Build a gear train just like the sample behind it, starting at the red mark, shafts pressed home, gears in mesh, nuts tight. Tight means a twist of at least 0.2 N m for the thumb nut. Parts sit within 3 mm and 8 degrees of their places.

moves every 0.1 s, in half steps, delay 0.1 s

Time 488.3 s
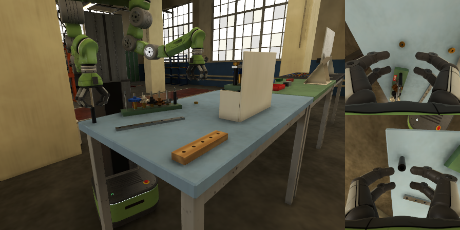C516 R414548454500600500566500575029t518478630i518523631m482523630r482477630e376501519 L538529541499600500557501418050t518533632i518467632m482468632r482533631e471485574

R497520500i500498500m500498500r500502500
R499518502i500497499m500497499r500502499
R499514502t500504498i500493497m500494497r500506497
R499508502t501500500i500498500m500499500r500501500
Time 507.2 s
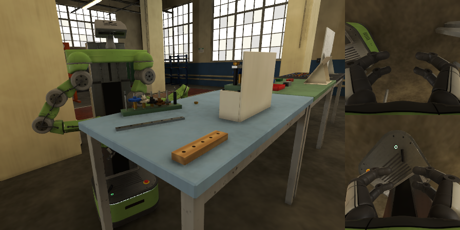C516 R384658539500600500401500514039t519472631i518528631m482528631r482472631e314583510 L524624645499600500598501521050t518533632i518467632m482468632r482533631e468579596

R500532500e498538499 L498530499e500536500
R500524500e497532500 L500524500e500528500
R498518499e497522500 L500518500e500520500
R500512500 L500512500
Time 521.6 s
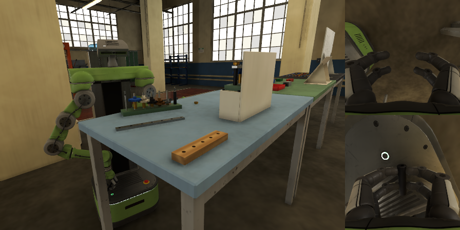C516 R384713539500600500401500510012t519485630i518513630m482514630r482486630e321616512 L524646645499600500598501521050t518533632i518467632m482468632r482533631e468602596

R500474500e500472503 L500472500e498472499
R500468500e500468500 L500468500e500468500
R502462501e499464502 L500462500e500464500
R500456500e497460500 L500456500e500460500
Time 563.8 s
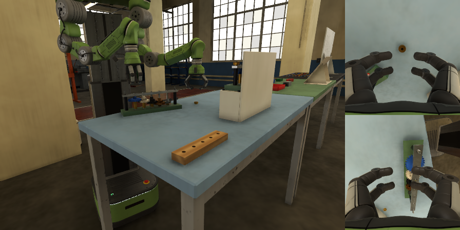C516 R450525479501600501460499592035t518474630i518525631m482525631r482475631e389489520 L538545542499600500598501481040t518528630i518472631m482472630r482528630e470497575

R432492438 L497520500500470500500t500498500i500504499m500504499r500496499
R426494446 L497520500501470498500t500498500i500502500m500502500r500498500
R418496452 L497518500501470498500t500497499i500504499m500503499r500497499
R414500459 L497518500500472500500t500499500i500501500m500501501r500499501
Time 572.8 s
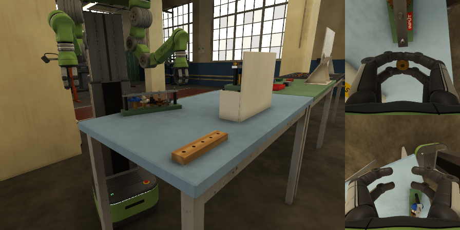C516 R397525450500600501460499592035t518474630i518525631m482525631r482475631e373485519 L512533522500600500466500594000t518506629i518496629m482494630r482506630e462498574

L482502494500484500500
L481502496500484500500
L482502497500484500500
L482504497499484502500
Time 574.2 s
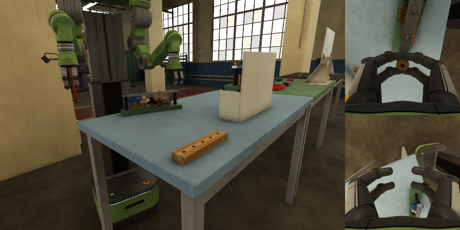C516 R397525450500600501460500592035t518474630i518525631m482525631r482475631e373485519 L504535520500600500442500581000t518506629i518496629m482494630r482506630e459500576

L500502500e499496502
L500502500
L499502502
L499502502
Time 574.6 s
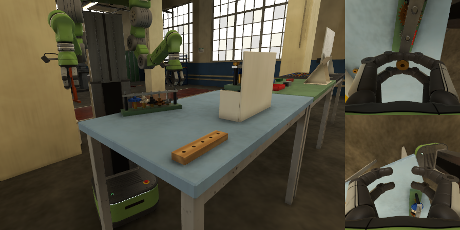C516 R397525450500600501460499592035t518474630i518525631m482525631r482475631e373485519 L504535519500600500442500582000t518506629i518496629m482494630r482506630e459499576

L499502502
L500502503
L500502503
L499502502
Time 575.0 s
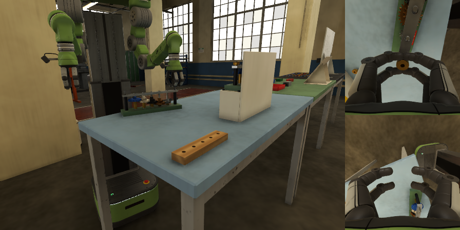C516 R397525450500600501460500592035t518474630i518525631m482525631r482475631e373485519 L504536520500600500442500582000t518506629i518496629m482494630r482506630e459500576

Le495488506
hold
hold
hold
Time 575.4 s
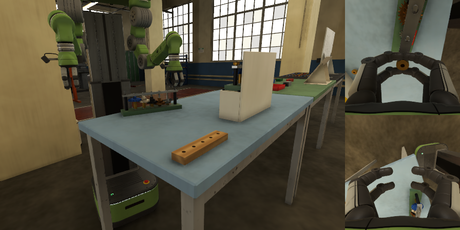C516 R397525450500600501460500592035t518474630i518525631m482525631r482475631e373485519 L504537520500600500442500582000t518506629i518496629m482494630r482506630e459499576

L500500503
Le495488506
L499500502
Lt500495497i500509495m500511494r500489494e494486505
L499502502
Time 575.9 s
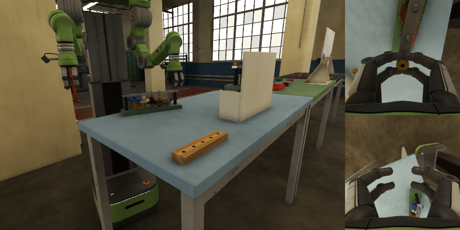C516 R397525450500600501460499592035t518474630i518525631m482525631r482475631e373485519 L504537520500600500442500581000t518506629i518496629m482494630r482506630e459498576

Le496492505
Lt500494497m500512493
Lr500488493
Li500510494
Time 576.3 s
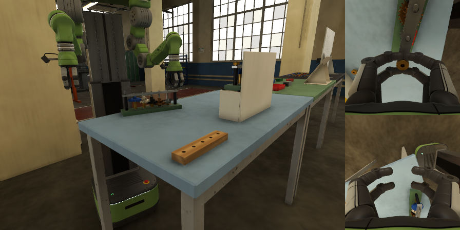C516 R397525450500600501460499592035t518474630i518525631m482525631r482475631e373485519 L504537520500600500442500582000t518507630i518496629m482494631r482506631e458497577

Lt500493496i500511494m500513492r500487492
Li500511493
L500500503
L500502503t500492495i500512492m500514491r500486491
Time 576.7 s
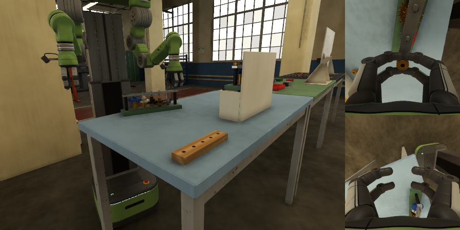C516 R397525450500600501460500592035t518474630i518525631m482525631r482475631e373485519 L504537520500600500442500582000t518506630i518496630m482494631r482506631e458497577

hold
L499502502t500494496i500510494m500512493r500488493
hold
hold
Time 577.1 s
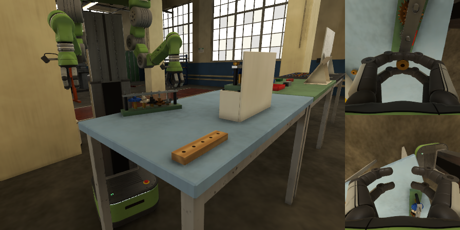C516 R397525450500600501460499592035t518474630i518525631m482525631r482475631e373485519 L504538520500600500442500582000t518506630i518496630m482494631r482506631e458498577

L499500502
hold
hold
hold
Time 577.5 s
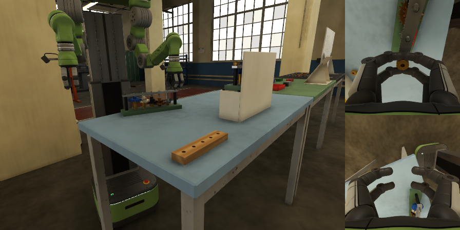C516 R397525450500600501460499592035t518474630i518525631m482525631r482475631e373485519 L504538520500600500442500582000t518506630i518496630m482494631r482506631e458498577

hold
L499500502t500493496m500512492r500488492
L499502502i500511493m500513492r500487492
L499502502
L499502502
Li500512493
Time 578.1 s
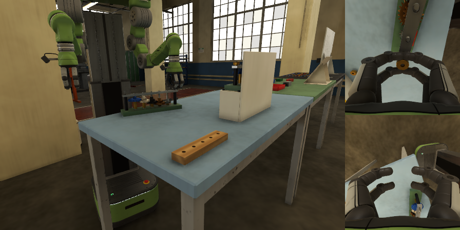C516 R397525450500600501460499592035t518474630i518525631m482525631r482475631e373485519 L504539520500600500442500582000t518506630i518496629m482494631r482506631e458498577

Lt500493496m500514491r500486491
Lt500494497i500509494m500512493r500488493
Lt500494496
Li500510494
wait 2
L499502502
hold
L499502502
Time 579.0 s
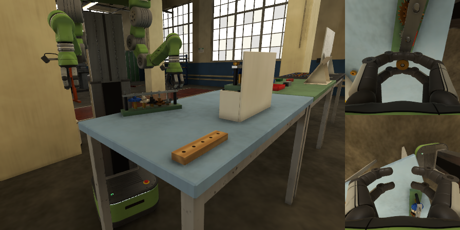C516 R397525450500600501460500592035t518474630i518525631m482525631r482475631e373485519 L504539519500600500442500582000t518506630i518497630m482494631r482506631e458499577

L499504502
Lt500493496i500510493m500513492r500487492
Lt500492495i500512492m500515491r500485491
Lt500491494i500513490m500516489r500484489
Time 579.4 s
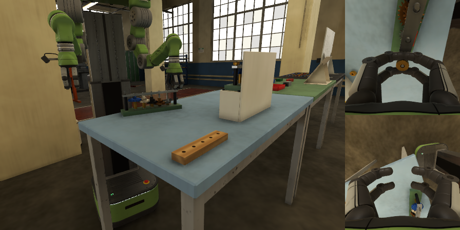C516 R397525450500600501460500592035t518474630i518525631m482525631r482475631e373485519 L504540519500600500442500582000t518505630i518497630m482494631r482505631e458499577

Li500514490m500517489r500483489
hold
L499500502500504500500
L499500502500522500500
L499500502498546499500
L499500502498574499500t500492495i500512492m500515491r500485491
L498500503500594500500t500494496i500510493m500512492r500488492
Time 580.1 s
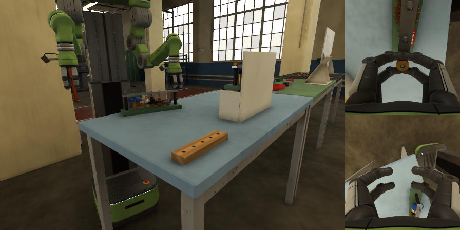C516 R397525450500600501460499592035t518474630i518525631m482525631r482475631e373485519 L504540519500600500463500593000t518505630i518497630m482495631r482506631e458498577

L499500504500604500500t500493495i500511492m500513491r500486491
L500500503500604500500i500512492m500514490
L499500502500604500500t500491494i500514491m500516489r500484489
L499500502500604500500
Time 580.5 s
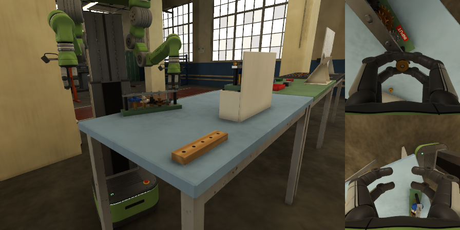C516 R397525450500600501460499592035t518474630i518525631m482525631r482475631e373485519 L504540520500600500538500593000t518505630i518497630m482495631r482506631e457494578

L499500502500604500500t500492494i500513491m500515489e500498500
L500500503500604500500m500515490r500485490
L499498502500606500500e500502500
L499498502500606500500
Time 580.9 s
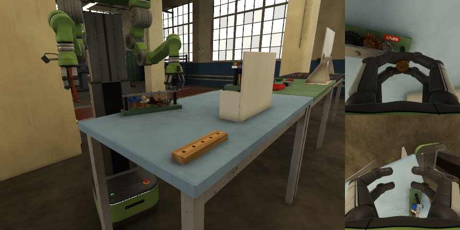C516 R397525450500600501460500592035t518474630i518525631m482525631r482475631e373486519 L504540520499600500592501539000t518505630i518497630m482495631r482506631e457493578

L499498502500604500500
L500498503498604499500
L499498502498604499500
L499498502500606500500
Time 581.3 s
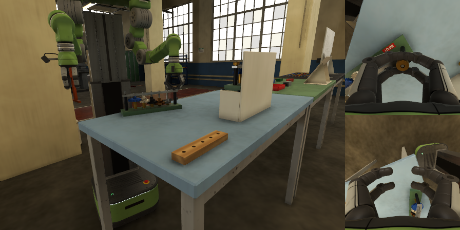C516 R397525450500600501460500592035t518474630i518525631m482525631r482475631e373486519 L504540520500600500593500463000t518505630i518497630m482495632r482506632e457490579

L499498502500604500500
L499498502500604500500
L499500502500604500500
L499500502500604500500
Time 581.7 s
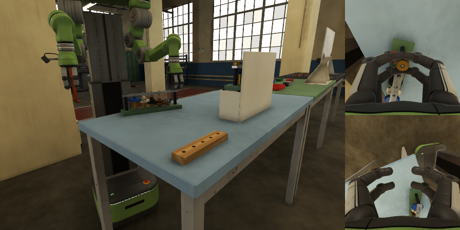C516 R397525450500600501460499592035t518474630i518525631m482525631r482475631e373486519 L504540519500600501531501405000t518505630i518497630m482495632r482506632e457487579

L499498502499604502500
L498498503499604502500
L499498502500500500500
hold
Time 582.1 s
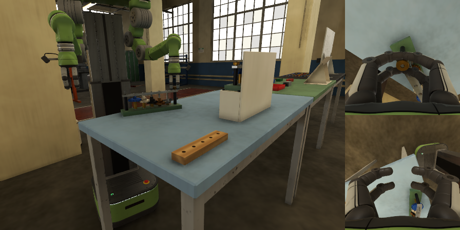C516 R397525450500600501460500592035t518474630i518525631m482525631r482475631e373486519 L504540519500600501496501400000t518505630i518497630m482495632r482506632e457485579

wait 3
Lt500492495
Lt500495496i500509494m500511492r500489492
Lt500503499i500499498m500501496r500499496
Lt500510501i500489500m500491499r500509499
Lt500512501i500486500m500488499r500511499
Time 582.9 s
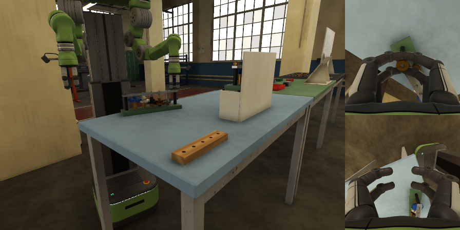C516 R397525450500600501460500592035t518474630i518525631m482525631r482475631e373486519 L504540519500600501495501400000t518508630i518495629m482494630r482506630e457485579

L499498502t500509501i500487501m500487501r500512501
Li500493501m500493501r500507501
Lr500502501
hold
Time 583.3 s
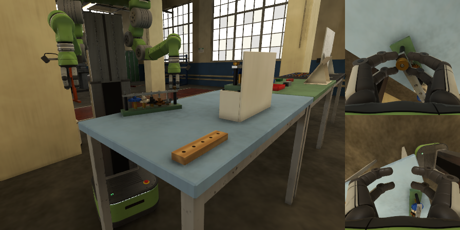C516 R397525450500600501460500592035t518474630i518525631m482525631r482475631e373486519 L504539519500600501495501400018t518517631i518483630m482483631r482517631e457485579

L499500502500492500500
L499500502498482499500
L499498502498470499500m500501500
L499498502500458500500
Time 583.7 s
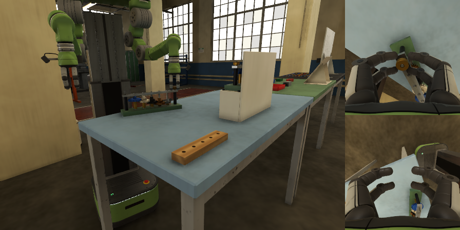C516 R397525450500600501460500592035t518474630i518525631m482525631r482475631e373486519 L504540519500600500504500400018t518517631i518483631m482482631r482517631e456486579

L499498502500446500500
L499500502500436500500
L499500502500432500500
L499498502500500500500
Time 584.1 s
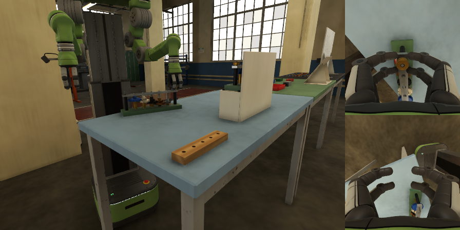C516 R397525450500600501460500592035t518474630i518525631m482525631r482475631e373486519 L504540519500600500545500411018t518517631i518483631m482483631r482517631e457488579

hold
hold
L499500502
hold
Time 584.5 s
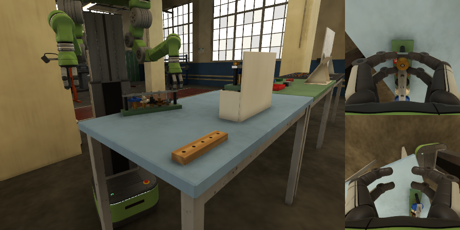C516 R397525450500600501460500592035t518474630i518525631m482525631r482475631e373486519 L504540519500600500539500408018t518517631i518483631m482483631r482517631e457488579

hold
L500498503500496500500
L500498503500490500500
L499498502500484500500
L499498502500476500500
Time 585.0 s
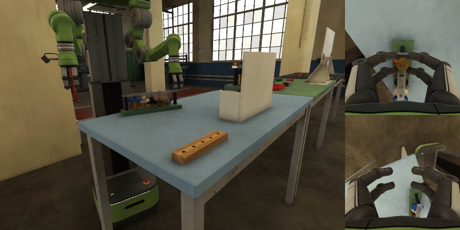C516 R397525450500600501460500592035t518474630i518525631m482525631r482475631e373486519 L504539519500600501547501412018t518517631i518483631m482483631r482517631e457488579

L499498502500472500500
L499500502500470500500
L499498502500500500500
hold
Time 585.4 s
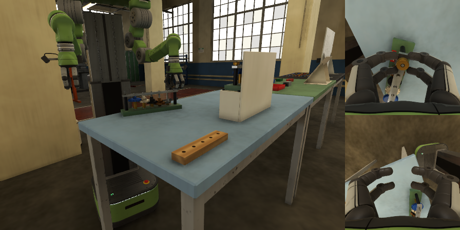C516 R397525450500600501460500592035t518474630i518525631m482525631r482475631e373486519 L504539519500600501557501418018t518517631i518483631m482483631r482517631e457489579

hold
L499500502
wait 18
R499492502 L499494502
R499498502 L499498502
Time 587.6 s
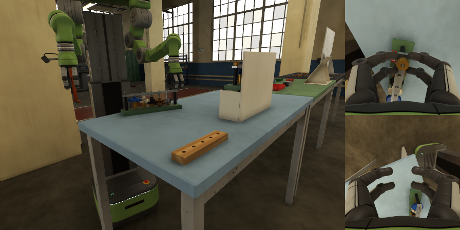C516 R397525450500600501460500592035t518474630i518525631m482525631r482475631e373485519 L504539519500600501555501416018t518517631i518483631m482483631r482517631e457489579

L499502502
hold
hold
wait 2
L500498497500496500500
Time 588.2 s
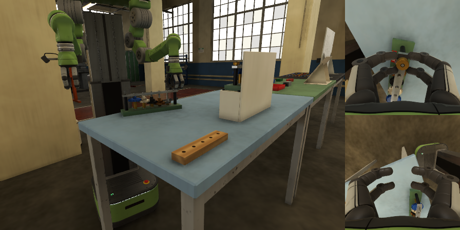C516 R397525450500600501460500592035t518474630i518525631m482525631r482475631e373486519 L504539519500600501555501416018t518517631i518483631m482483631r482517631e457489579

L500498493498490499500
L501500488498482499500
L498500486500476500500
L499498482500470500500i500501500
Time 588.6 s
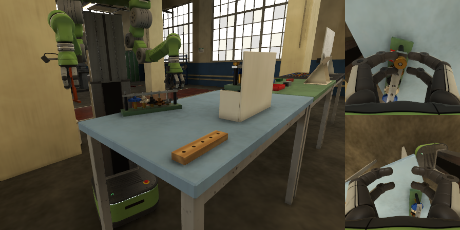C516 R397525450500600501460500592035t518474630i518525631m482525631r482475631e373486519 L505539517500600500564500423021t518517631i518480631m482483631r482517631e458490577

R499500502 L498498479499464502500
L497498478499462502500
L498500476500462500500i500510498
L501500478500460497500i500514496
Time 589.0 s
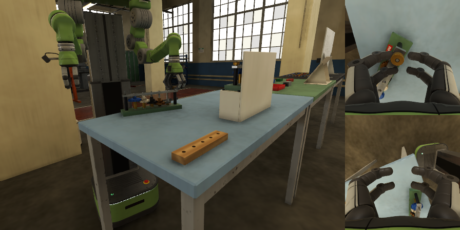C516 R397525451500600500460500592035t518474630i518525631m482525631r482475631e373486519 L504539514499600500583501444028t518517631i518473633m482483631r482517631e460491575

L505500484498458499500i500516495
L506500492500448500500i500517494
L507500500500438500500i500515494
L505500504500432500500
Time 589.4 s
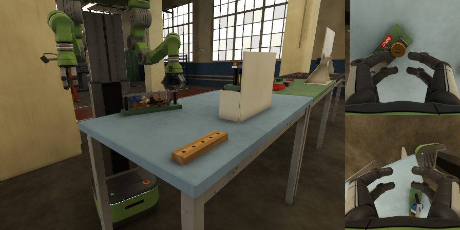C516 R397525449500600501460499592035t518474630i518525631m482525631r482475631e373486519 L504539511500600500596500473018t518517631i518483631m482483631r482517631e460493573

L504498505500430500500i500508496
L501498506500430500500
L500498503500430500500i500503498
L498500503500430500500i500500499
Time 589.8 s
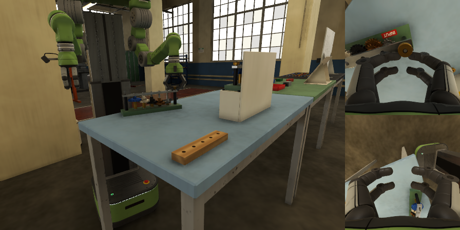C516 R397525450500600501460500592035t518474630i518525631m482525631r482475631e373486519 L505539512500600500597500524013t518519632i518491628m482483631r482517631e461496572

L495500506500430500500t500496498i500495502
L491502508499430502500i500493503
L490502507499428502500t500493497i500493503
L489500505500428500500t500493497
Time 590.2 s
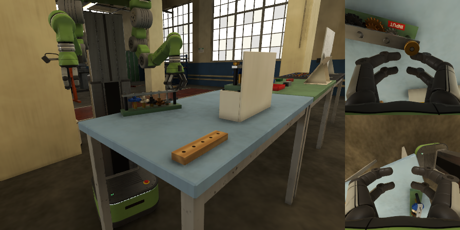C516 R398525450500600501460499592035t518474630i518525631m482525631r482475631e373486520 L506539512500600499568500573018t518520632i518486630m482483631r482517631e462499572

L489500505500428500500t500493497e500504500
L489500502499428502500
L489500502499428502500e499502502
Re501502498 L489502502500426500500e498498503
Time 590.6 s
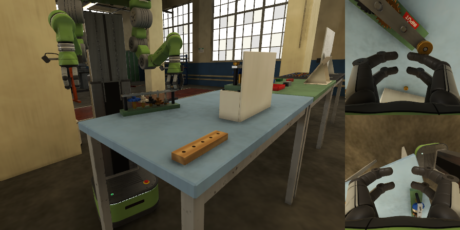C516 R398525450500600501460499592035t518474630i518525631m482525631r482475631e373485520 L505539512500600499523501597013t518513629i518483630m482483631r482517631e462499572

L491502506500428500500
L492502507500442500500t501503502
L497500508500454500500t501504503
L501500508500460500500t501504502
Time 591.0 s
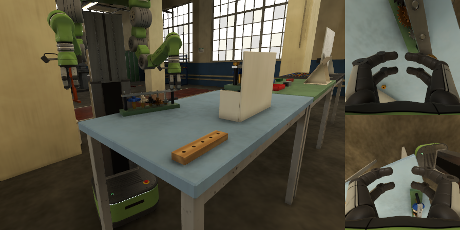C516 R397525450501600501460500592035t518474630i518525631m482525631r482475631e373486519 L504539512500600500479500598014t519514630i518483630m482483631r482517631e461500572

L501500508498462499500t500503501
L500500510500462500500r500501500
L495500511499462502500
L491500513500460500500r500505501
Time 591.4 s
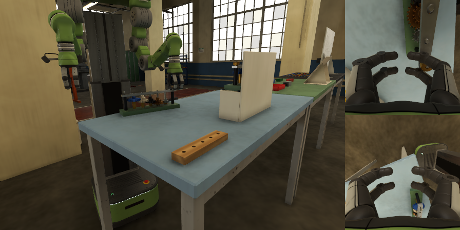C516 R398525450500600501460499592035t518474630i518525631m482525631r482475631e373486519 L505539514500600499453501588017t519517630i518483630m482483631r482511629e461501572

L487500515500460500500r500508502
L487500515500460500500r500512504
L485502517500460500500r500514505
L487502515500458500500r500515506
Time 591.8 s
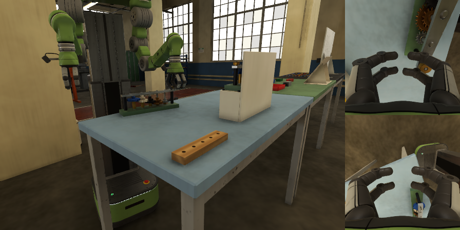C516 R398525450500600501460500592035t518474630i518525631m482525631r482475631e373486520 L505539516500600500433500574017t519517631i518483630m482483631r482509627e461503574

L488502513500458500500r500517506
L489504512500460500500r500518506
L489504512500460500500r500518506
L491504513498460499500r500517506
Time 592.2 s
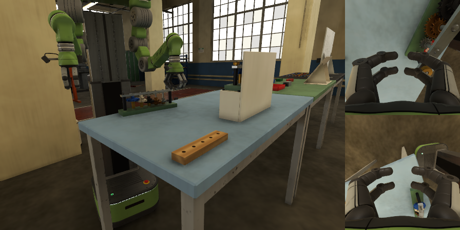C516 R397525450500600501460499592035t518474630i518525631m482525631r482475631e373486520 L505539518500600500413500549017t519517630i518483630m482483631r482514629e460504574

L493502512498460499500r500516505
L493502510498460499500
L496500509498462499500
L498500506500462500500r500503501
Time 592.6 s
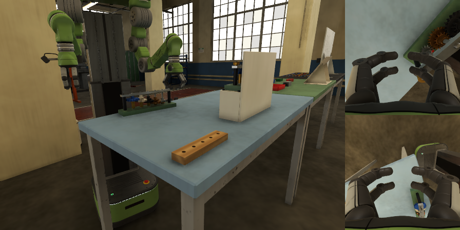C516 R397525450500600501460500592035t518474630i518525631m482525631r482475631e373486520 L504539519500600500403500524017t519517630i518483630m482483631r482527634e459505576

L500498503500464500500r500492498
L500500500500478500500r500489497
Lr500489497
hold
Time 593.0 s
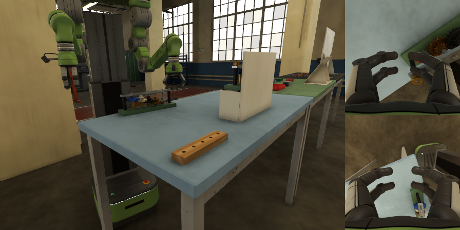C516 R397525450500600501460499592035t518474630i518525631m482525631r482475631e373486519 L504539519500600500400500504017t519517630i518483630m482483631r482522632e459505576

Lr500497499
hold
L504494498500504500500
L512488494500510500500
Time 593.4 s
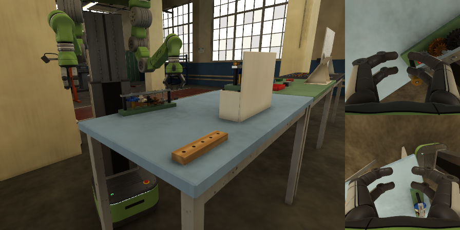C516 R397525450500600501460500592035t518474630i518525631m482525631r482475631e373486519 L504539519500600500400500504017t519517631i518483630m482483631r482517631e460504575

L521486488500516500500
Re500502500 L529486484500518500500e520480480
L528490486498522499500
L521494488498528499500
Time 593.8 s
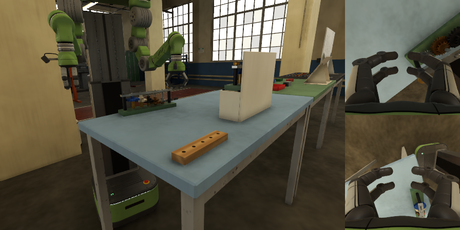C516 R397525450500600501460500592035t518474630i518525631m482525631r482475631e373486519 L509537516500600500401500516017t519517631i518483630m482483631r482517631e463501571

L519500491500532500500
L523500492498536499500
L526502492498538499500
L529502491500538500500
